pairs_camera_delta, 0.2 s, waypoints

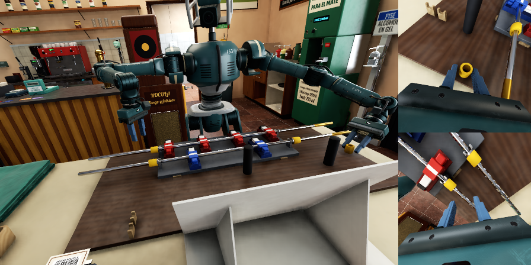R -240 12 727, 7 90 42, -38 41 -83, 41. L 601 58 722, -62 78 3, -42 -36 83, 34. Base. Camera 438, -7 -90 -43

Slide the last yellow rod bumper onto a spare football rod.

L: position x=+0 y=+1 z=+0 rotation rx=+0.1 ry=+0.0 rz=-0.1 | base forward=+0 left=+0 turn_left=+0.0
